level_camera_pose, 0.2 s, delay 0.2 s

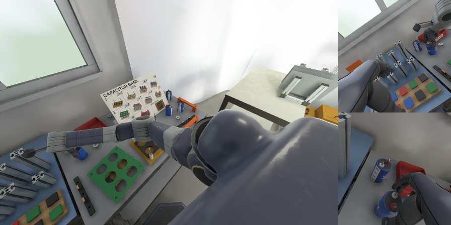R -493 566 287, -12 99 -8, -55 0 84, 66, tips 15 6 124, 23 87 125, 6 87 125, -10 40 65, -22 39 59. L -488 399 -70, 1 98 21, 66 15 -74, 96, tips 15 12 123, 21 -106 124, 4 -106 125, -13 -107 122, -28 -104 102. Base. Head -48 45. Camera 642, 0 70 71, 100 0 0
R377642322488599492445500584066t500500500i500500500m500500500r500500500l500500500 L378600232501598521566515426096t500500500i500500500m500500500r500500500l500500500 B500500500 E500500

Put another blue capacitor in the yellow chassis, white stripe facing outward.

R377641322488599492445500584056t500506500i500495500m500495500l501500500
